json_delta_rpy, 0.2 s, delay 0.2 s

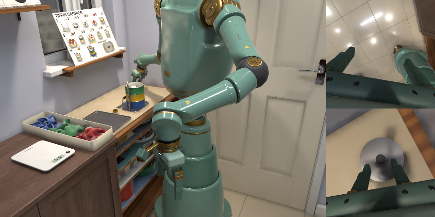R 50 -748 838, 18 -42 -89, -92 -40 0, 46. L 383 524 959, 0 0 -100, 0 -100 0, 110. Base. Camera 660 1142 1489, -36 -84 -40, -91 41 -3

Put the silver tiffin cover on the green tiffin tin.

{"right": {"position": {"x": 3.0, "y": -8.7, "z": -12.4}}}
